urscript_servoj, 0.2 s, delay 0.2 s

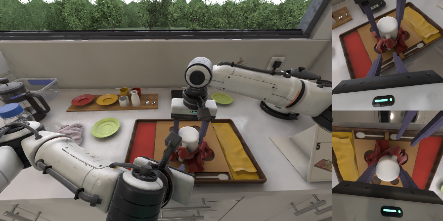R joints 89 29 -83 97 89 -96 -103, 460 -102 78, 0 0 -100, 15 99 0, 77. L joints 75 14 -89 135 38 -99 89, 363 -41 71, 58 -27 -77, -42 -91 1, 40. Torso joints 335. Base. Head -3 39. Camera 156 -5 465, 78 -4 -63, -5 -100 0
servoj([1.5469, 0.4993, -1.4538, 1.6981, 1.5603, -1.6778, -1.7943]) # right
rq_move(102) # right
servoj([1.3072, 0.2448, -1.5505, 2.3552, 0.6555, -1.7355, 1.5456]) # left
rq_move(175) # left
set_torso([0.335])
set_base([0.000, 0.000, 0.0000])
set_head([-0.0531, 0.6802])

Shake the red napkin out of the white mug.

servoj([1.5482, 0.4989, -1.4527, 1.6980, 1.5620, -1.6795, -1.7941]) # right
rq_move(122) # right
servoj([1.3407, 0.4952, -1.5086, 2.3945, 0.6902, -1.4482, 1.2685]) # left
rq_move(163) # left
set_base([0.000, 0.000, -0.0005])
